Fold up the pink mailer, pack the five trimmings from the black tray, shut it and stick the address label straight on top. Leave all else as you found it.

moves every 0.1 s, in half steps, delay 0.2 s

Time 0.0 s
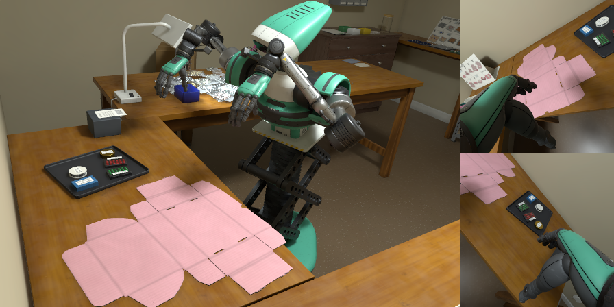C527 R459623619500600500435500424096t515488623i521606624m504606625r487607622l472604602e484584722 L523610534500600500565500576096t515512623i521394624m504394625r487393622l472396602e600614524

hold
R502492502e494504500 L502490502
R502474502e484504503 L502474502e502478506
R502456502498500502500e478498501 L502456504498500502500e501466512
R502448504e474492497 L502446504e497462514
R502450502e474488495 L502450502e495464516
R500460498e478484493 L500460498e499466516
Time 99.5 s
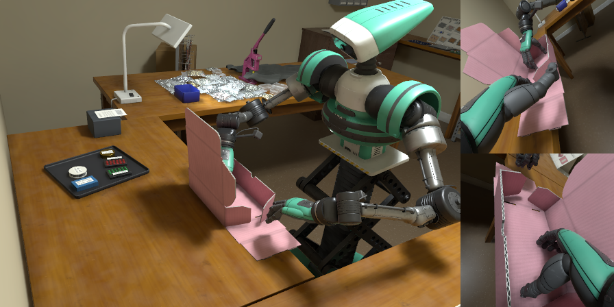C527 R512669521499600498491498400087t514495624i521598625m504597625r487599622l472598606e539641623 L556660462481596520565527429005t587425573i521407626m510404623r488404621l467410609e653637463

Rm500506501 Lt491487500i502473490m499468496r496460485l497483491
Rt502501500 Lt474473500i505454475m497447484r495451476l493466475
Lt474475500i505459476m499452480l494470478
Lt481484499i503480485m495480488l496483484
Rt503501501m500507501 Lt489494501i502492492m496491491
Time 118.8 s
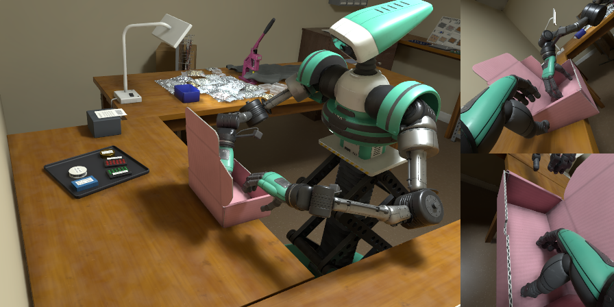C527 R512669521499600499491499400087t514495624i521596626m504598625r487599622l472598606e539641623 L536645472454579540552561440047t515484625i521422625m504422625r487422622l473420609e643642466

Rt501503500 L457496434514472507500e480500503
Rt501508501i500497501m501499501 L423496443508470508500e454496504
Ri500497500 L408498462504470506500e446498508
Rt501506501i500498500m501499501 L412500494502476504500
Rt501504501i501500500m500500501 L437500525500484504500
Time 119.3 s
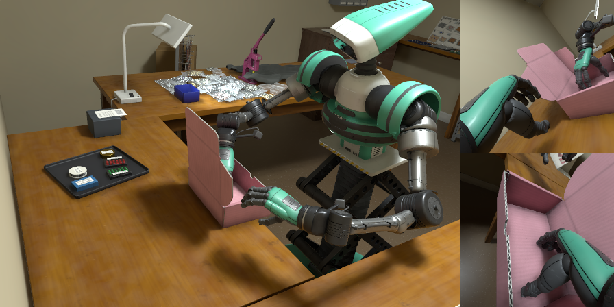C527 R512669521499600499491499400086t514495625i521596626m504598625r487599622l472598606e539641623 L526643454438569538559573465047t515484625i521422625m504422625r487422622l473420609e636642468

Rt501503501i500501500 L478502549
Rt501502501 L517506559500500500500
Rt501502500 L544504554500506500500
L545502558500508500500i502499500
Rt501504501 L527502567498510498500
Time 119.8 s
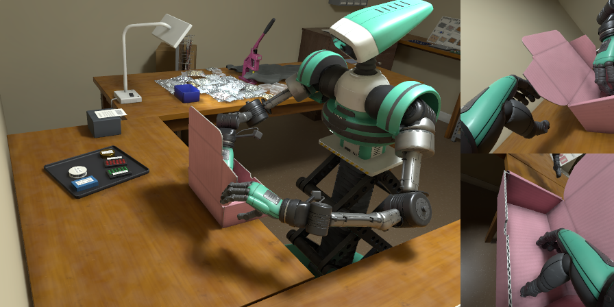C527 R512669521499600499491498400086t514495625i520596626m503597625r487599622l472598606e539641623 L520643462433567533560575471047t515484625i520423625m504422625r487422622l473420609e641647471

Rt501503501 L507502570e522504503
L491504568500506500500e508504506
Rt501502500 L481504563
L471506557i501497501
Rt501503500 L464508548500498500500
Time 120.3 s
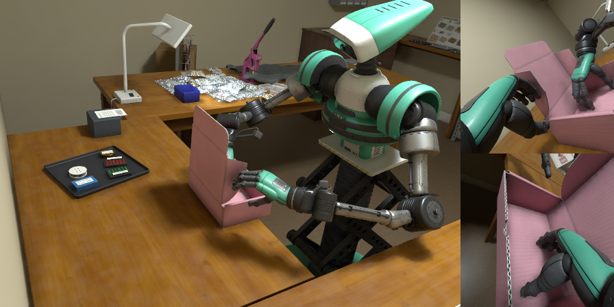C527 R512669521499600499491499400087t514495625i521596626m503597625r487599622l472598606e539641623 L525643479435567537558575467046t515484625i521424625m504422625r487422622l473420609e646649473

Rt501502501 L458510536
Ri500501500m501501501 L453514528500496500500i500501500
L449518524500496498500i499501500r501498500
Rt501502500 L457514520r501497500
Rt501505501i500499500m501500501 L476508509r500499500
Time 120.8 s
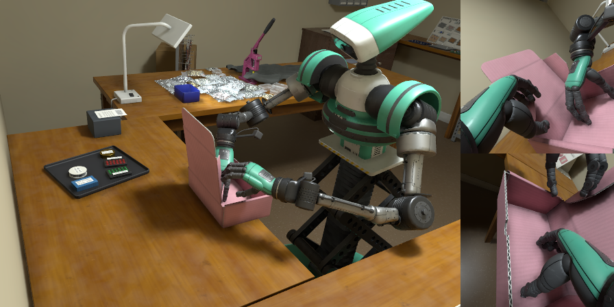C527 R512669521499600499491499400087t514495625i521597626m503597624r487599622l472598606e539641623 L515645490434566535559575469047t515484625i522421626m504422625r487423622l473420609e638651476

Rt501506501i500498500 L506502490
L536494462500506500500l498498500
Rt501504501i500499500 L555486441500510500500l497499500
L561484433500512500500l497499499
Rt501502500i500501500m501500501 L559488431500512498500l499500500
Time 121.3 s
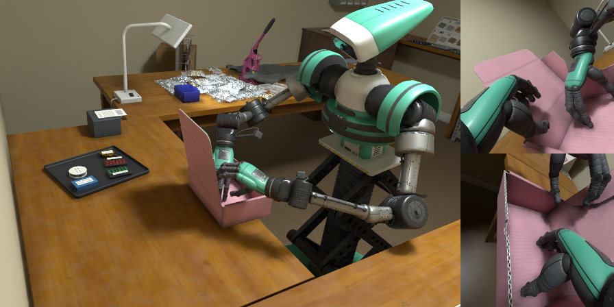C527 R512669521499600499491499400086t514495625i521596626m503598624r487599622l472598606e539641623 L517645488435567536558575467047t515484625i521422626m504422625r487422622l474420609e641650475

L551492426500514498500e517478475
L537496436500512498500
Rt501502500 L518498463502508500500l501501500
hold
Rt501502501 L498500498
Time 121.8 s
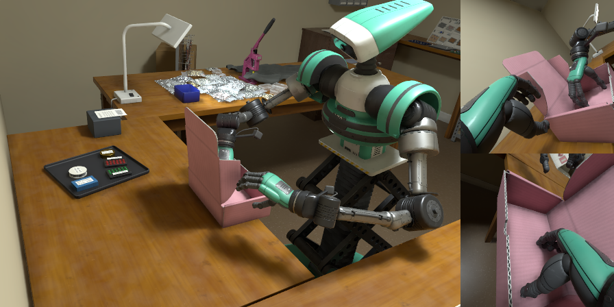C527 R512669521499600499491499400087t514495624i521597626m504597624r487599622l472598606e539641623 L530642472439567543555574461047t515484625i521422626m504422625r487422622l472419609e645646470

Ri500501500m500501501
hold
L498502496498498498500
R502512506t501500500i500502500m501502501r500501500 L499496486494490490500
R502494508t501498500i500504500m501504501r500503500l500503498 L501488470491482482500
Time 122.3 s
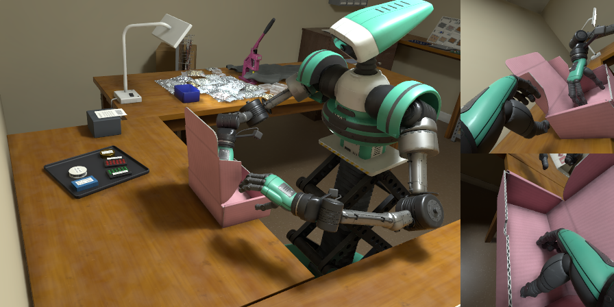C527 R512669521499600499491499400087t514495625i521597626m503597624r487599622l472598606e539641623 L530642471440567544554575461047t515484625i521422626m504422625r487422622l473420609e645646470

R504486498500512498500t501495499i500504500m501505501r500505500l500504498 L504484462489476478500
R505484486498530500500t500495499i500503499l500504498 L510484460487474477500
R509490482496542502500m500503500l499504498 L516488459487474477500
R509496480496546502500 L520498457491476474500
R507500480496546502500 L526508457495476472500
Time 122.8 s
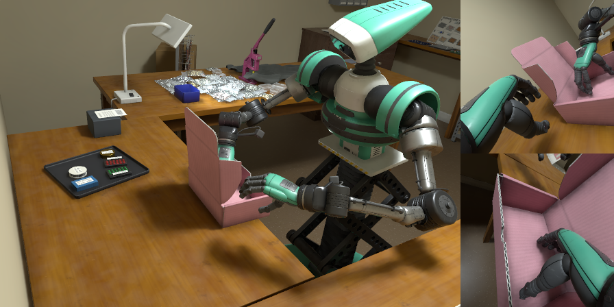C527 R513667520499600499477499403096t515491624i521600626m504603625r487604622l473602604e540642622 L532639462446580526573560467047t515484625i521422626m504422625r487422622l473420609e651636462

R507502480496546504500 L530512457495476470500
R509502480496548504500 L534516456495478470500
R509500480496548502500 L536518454497478470500
R509500478496548502500 L534516452495476472500
R507502478496546504500 L534516454495476472500
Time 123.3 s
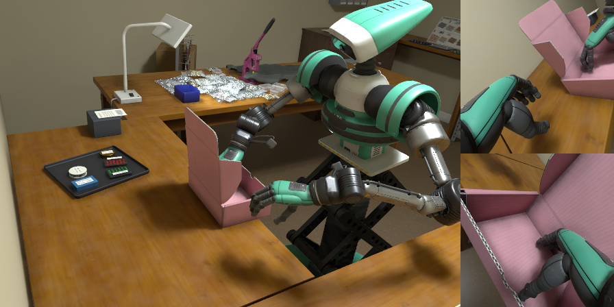C527 R515667514496600496437494422096t515490624i520599626m504604625r487604622l472603603e544647615 L540643449465593511591536482047t515484625i521422626m504422625r487422622l473420609e657626457

R491502478498532502500 L536516454495476470500
R473500479 L536518454495476470500
R461498480 L534518454495478470500
R461502480 L534518458497478472500
R461500478 L523510471497484480500
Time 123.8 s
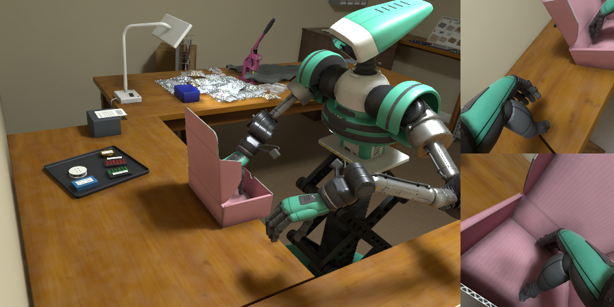C527 R512667508493600495419492442096t515490624i520599626m504604625r487604622l472603603e546646605 L550647436490599502599510503047t515484625i521422626m504422625r487422622l473420609e658620455

R461500478 L509504488
R459498478
R459500480 L500500502
R459500480
R461500478
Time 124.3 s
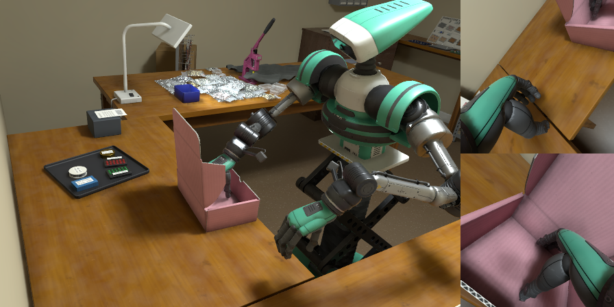C527 R501667502493600496419492442096t515490624i520599626m504603626r487604622l472603603e544642599 L555649431501600500599499512047t515484625i521422626m504422625r487422622l473420609e657619455

R461500478
R461498480
R476466493500498500500
R498422506502494496500e478468499
R513404525504488494500
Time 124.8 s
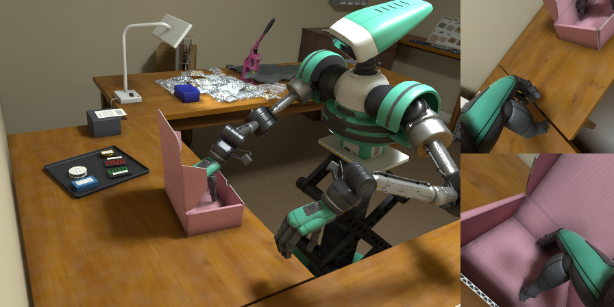C527 R491667497494600496419492442096t515490624i520599626m504604625r487604622l472603603e542636592 L555649431501600500599499511047t515484625i521422626m504422625r487422622l473420609e657619455

R520414541506482494500
R527440563506476494500
R534464579506472494500
R536484592504480496500
R538496598
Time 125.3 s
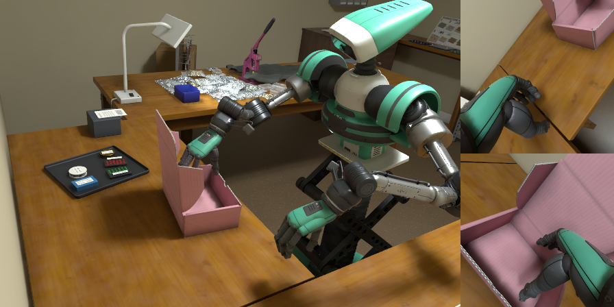C527 R496646508498600499429498430096t515490624i520599626m504604625r487604622l472603603e536633602 L555649431501600500599499511047t515484625i521422626m504422625r487422622l473420609e657619455

R541502602502498498500
R543504602
R543506604
R543506604
R543504604e523504601
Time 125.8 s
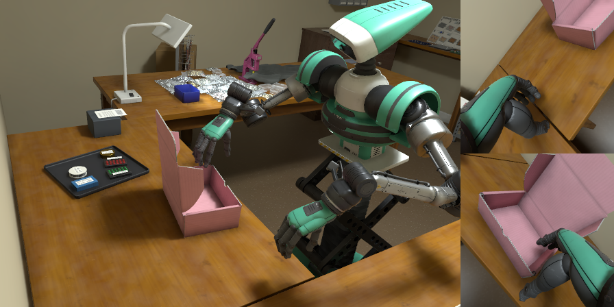C527 R506645533499600499433499426096t515490624i520599626m504604625r487604622l472603603e539641626 L555649431501600500599499511047t515484625i521422626m504422625r487422622l473420609e657619455

R542502598
R531502567
R515502527
hold
hold
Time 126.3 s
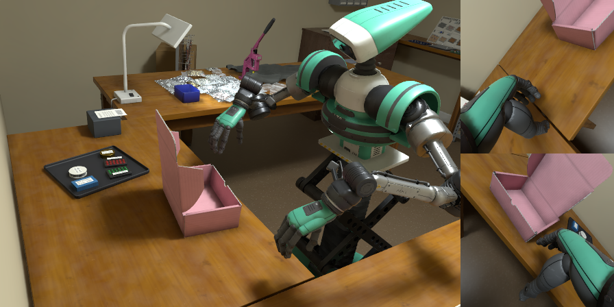C527 R515646556499600499433499426096t515490624i520599626m504604625r487604622l472603603e545642646 L555649432501600500599499511047t515484625i521422626m504422625r487422622l473420609e657619455

R500500500
hold
R502498504
R502498506 L502498502
hold
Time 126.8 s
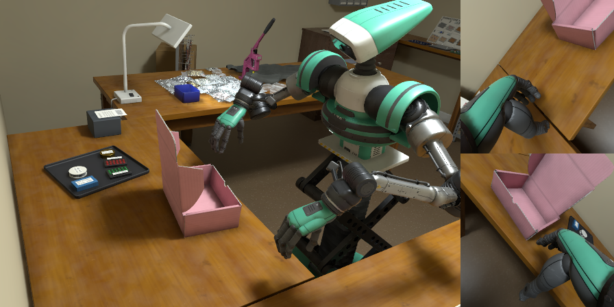C527 R515646556500600500433500425096t515490624i520599626m504604625r487604622l472603603e544642645 L555649432501600500599499511047t515484625i521422626m504422625r487422622l473420609e657619455

R500498502 L502498502
hold
hold
hold
B501498502
B502490508
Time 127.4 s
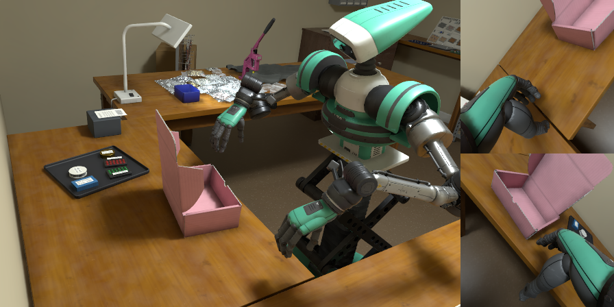C527 R516646556500600500433500425096t515490624i520599626m504604625r487604622l472603603e545642646 L555649432501600500599499511047t515484625i521422626m504422625r487422622l473420609e658619455

B505480518
B508470527
B510461536
B512452543
B515445550
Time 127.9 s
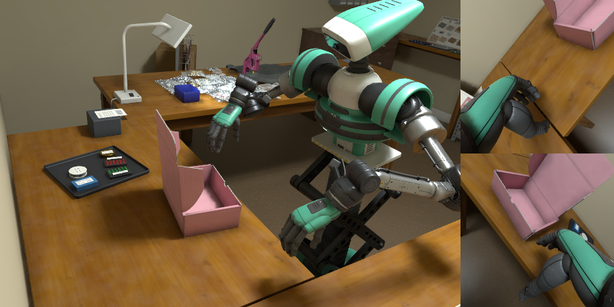C527 R509645556500600500439500421096t515490624i520599626m504604625r487604622l472603603e531642648 L558649435501600500598499519047t515484625i521422626m504422625r487422622l473420609e659619466

B517440555
B518437559
B519435560
B519434560
B518436559
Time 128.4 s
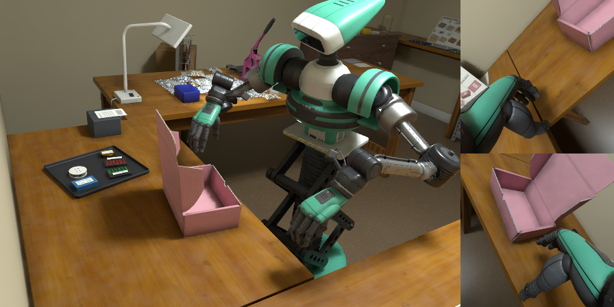C527 R492645554500600500457500410096t515490624i520599626m504604625r487604622l472603603e495642648 L565649445501600500592499539047t515484625i521422626m504422625r487422622l473420609e657619496

B517439556
B515444551
L502502498 B513451545
B511459538
B508468530
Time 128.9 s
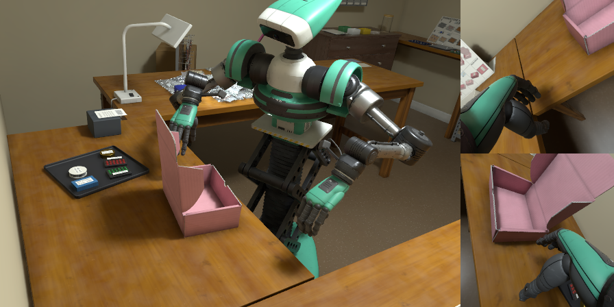C527 R476646549500600500475500403096t515490624i520599626m504604625r487604622l472603603e461642641 L569649457501600500583499556047t515484625i521422626m504422625r487422622l473420609e650619524

B505478521
B503488510
hold
hold
hold
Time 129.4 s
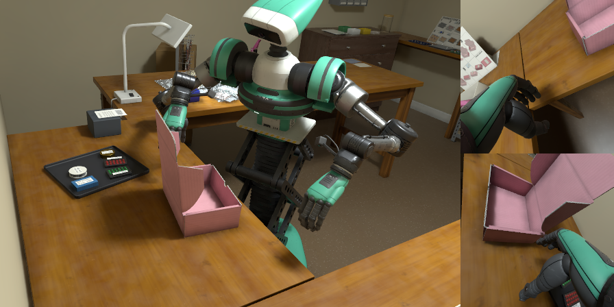C527 R471646546500600500482500402096t515490624i520599626m504604625r487604622l472603603e450642637 L570649460501600500579499561047t515484625i521422626m504422625r487422622l473420609e646619533

hold
hold
hold
hold
hold
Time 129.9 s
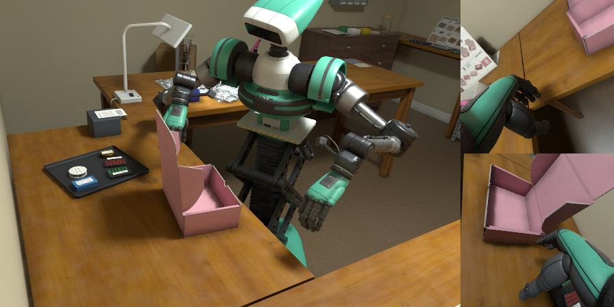C527 R471646546500600500482500402096t515490624i520599626m504604625r487604622l472603603e450642637 L570649460501600500579499561047t515484625i521422626m504422625r487422622l473420609e646619533

Ri501505499
Ri501506499r500490501l500498501
Rt500499500i502505499m501501500r500465494l502478506
Rt500498499i502503499m502502500r502441470l506447495
Ri502502499m502502500r503451450l507440467
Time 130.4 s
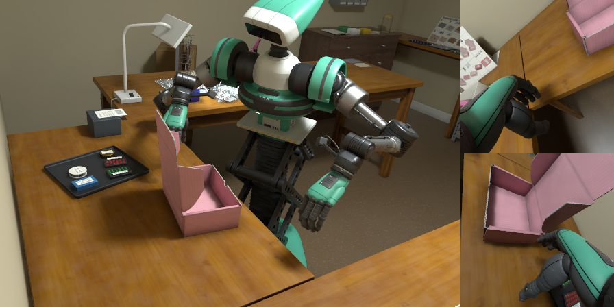C527 R472646546500600500482500402096t515490624i522604625m504604625r487590622l472596606e450642637 L570649460501600500579499561047t515484625i521422626m504422625r487422622l473420609e646619533

Rr502474453l504463454
Rl502490463
Rr500499492l500500487
Rr500500498l501500498
Rr500501499l500500498
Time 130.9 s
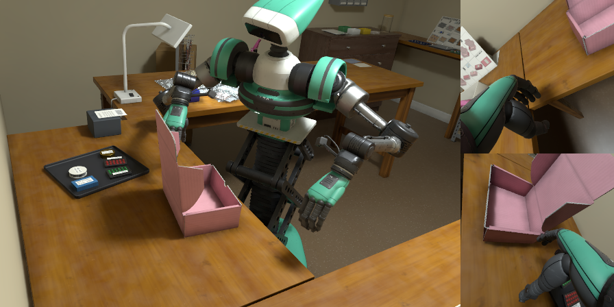C527 R472646546500600500482500402096t515488623i524606624m506606625r490540567l479539562e450642637 L570649460501600500579499561047t515484625i521422626m504422625r487422622l473420609e646619533

hold
Rt500502501i500499501
R472500493500506500500t500511502i500490502m500494500
R427500483500516500500t500510502i500491502m500489500
R397502477500522500500m500488500
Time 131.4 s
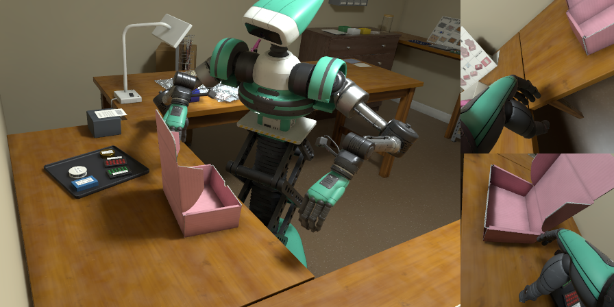C527 R470646545500600500480500402096t515491624i524603625m506605625r490540566l478539560e450641637 L570649460501600500579499561047t515484625i521422626m504422625r487422622l473420609e646619533

R391502475500522500500t500503500i500497500m500495500
R393502473500522500500m500497500
R393502471498522502500t500502500
R393500471498524502500t500499500i500502500m500499500
R393500471500524502500t500504500i500499500m500497500r500500499l501500498
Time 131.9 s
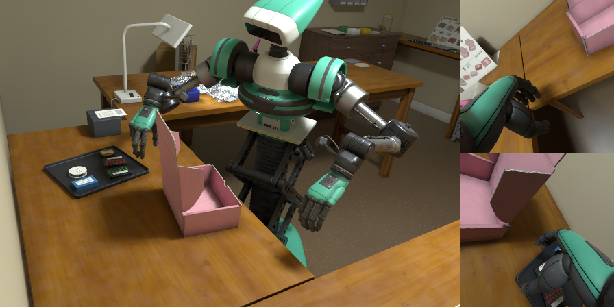C527 R441646538500600500461500408079t515500625i523595626m506594625r490540566l478539560e447638635 L570649460501600500579499561047t515484625i521422626m504422625r487422622l473420609e646619533

R393500469500522502500t500501500i500499500m500499500l501500499
R393500471498522502500i500497500
R393500473498524502500t500502500i500501500m500499500
R391500473498524502500t500509500i500498500m500496499r500500498l500501498
R399504476498522502500t500498500i500502500m500501500r500500501l500500501
